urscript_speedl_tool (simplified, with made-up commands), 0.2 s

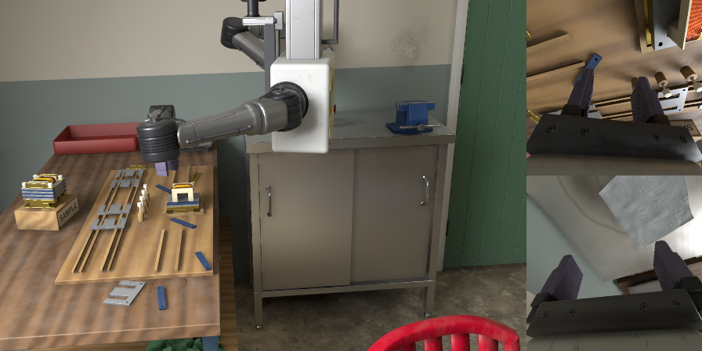R 176 421 2413, 0 100 0, -16 0 -99, 94. L -321 596 1695, 0 100 0, -38 0 -93, 50. Base. Camera 703, -1 35 94, 100 2 0

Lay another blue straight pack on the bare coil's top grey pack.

right: speedl(in_tool([0.000, 0.000, 0.000, 0.00, 0.00, 0.00]), a=5)
right: rq_move(0)
left: speedl(in_tool([-0.170, -0.122, 0.055, -0.02, -0.02, 0.86]), a=5)
left: rq_move(173)
set_base([0.000, 0.000, 0.00])
